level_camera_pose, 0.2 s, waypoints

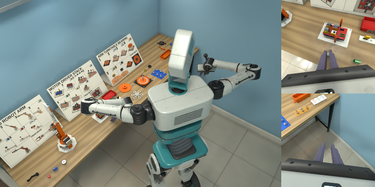R 455 1285 1422, 2 87 50, 100 0 -4, 25. L -270 1384 1056, -51 86 11, 21 0 98, 11. Base. Camera 1403, -3 72 69, 100 4 0
R614821606502587550600500496025 L432846514449586511521500598011 B500500500

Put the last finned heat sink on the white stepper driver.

L432844514449586511521500598000
